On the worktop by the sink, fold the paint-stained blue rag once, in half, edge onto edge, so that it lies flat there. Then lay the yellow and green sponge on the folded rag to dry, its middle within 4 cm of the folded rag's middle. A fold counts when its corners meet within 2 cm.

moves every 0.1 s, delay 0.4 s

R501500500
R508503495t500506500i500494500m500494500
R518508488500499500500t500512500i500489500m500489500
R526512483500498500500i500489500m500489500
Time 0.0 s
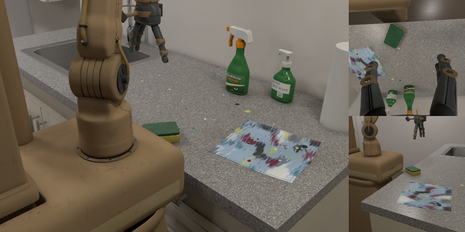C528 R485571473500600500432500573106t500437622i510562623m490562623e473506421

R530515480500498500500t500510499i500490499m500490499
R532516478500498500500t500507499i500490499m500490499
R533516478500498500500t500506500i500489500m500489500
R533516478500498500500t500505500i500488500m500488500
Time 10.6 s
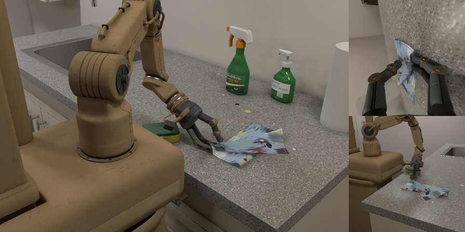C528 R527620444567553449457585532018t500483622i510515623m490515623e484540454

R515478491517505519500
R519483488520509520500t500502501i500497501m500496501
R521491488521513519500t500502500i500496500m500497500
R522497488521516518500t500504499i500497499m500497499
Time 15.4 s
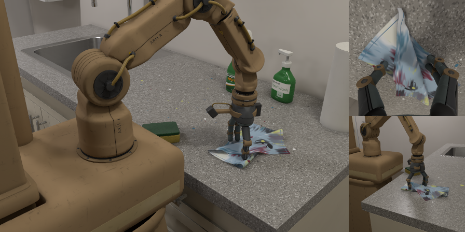C528 R543624444500600500484500599073t500456623i510544623m490543623e511529426

R501502500m500502499
Rt500505500i500499500m500499500
Rt500511501i500495501m500494501
R501500500t500516501i500491501m500490502
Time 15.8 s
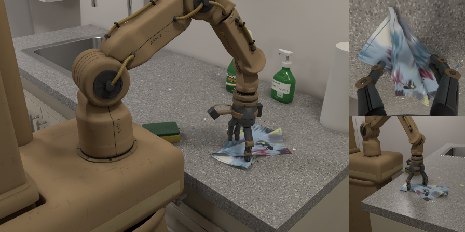C528 R544624443500600500480500598084t500451623i510550623m490550623e511529425

R501492499t500518500i500487501m500486501
R501485498t500515499i500488501m500488501
R500486497500498500500t500510499i500491500m500491500
R500490495501497501500t500508499i500492500m500492500
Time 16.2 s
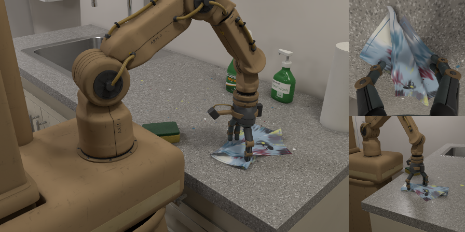C528 R544624443500600500480500598081t500454622i510550623m490550623e511530425

R501492494501497501500t500488500i500498499m500498499
R501494493501497500500t500492500i500496499m500496499
R501496492501497500500t500498500i500495499m500495499
R500496492501496501500t500505500
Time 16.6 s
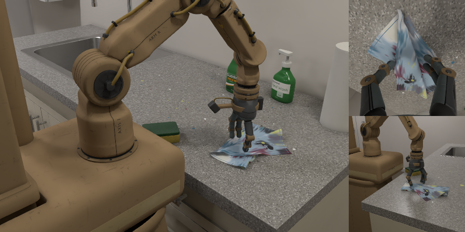C528 R544619443500600500479500598052t500471622i510537624m490537624e509526424

R501496492502496501500i500495500m500495500
R501496492502497501500t500505500i500495500m500495500
R500496492501497501500t500505500i500495500m500495500
R500496493501497500500t500505500i500495500m500495500
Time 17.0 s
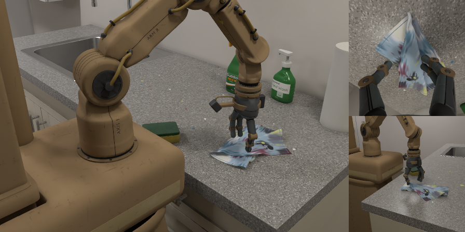C528 R544616440500600502474498596052t500466622i510532623m490532623e509524422

R501498496500498500500t500505500i500495500m500495500
R501500498t500505500i500495500m500495500
Rt500505500i500495500m500495500
Rt500505500i500495500m500495500
